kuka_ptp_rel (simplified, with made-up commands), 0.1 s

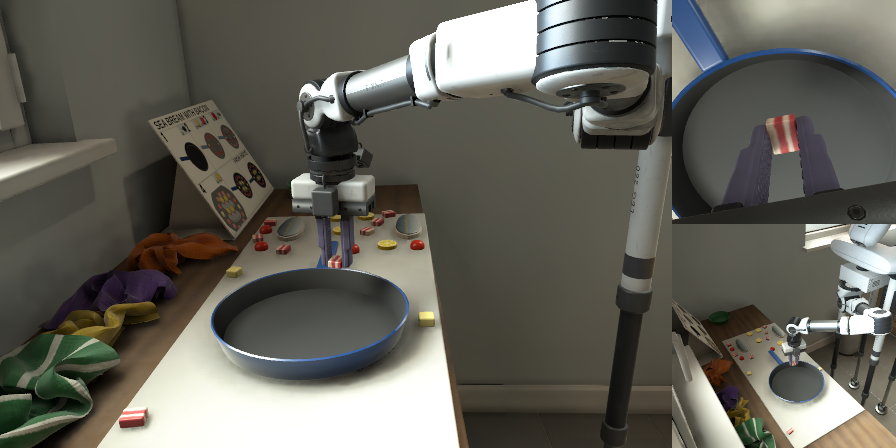R joints -72 107 94 124 78 77 53, 637 66 92, 1 0 -100, -97 23 -1, 21. Torso joints 580. Base. Camera 538 806 391, 12 -94 -31, -99 -11 -6

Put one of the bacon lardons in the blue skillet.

PTP_REL {A1 -3.83, A2 -0.22, A3 0.00, A4 -0.10, A5 -0.33, A6 0.13, A7 1.70}
GRIP(18.2)
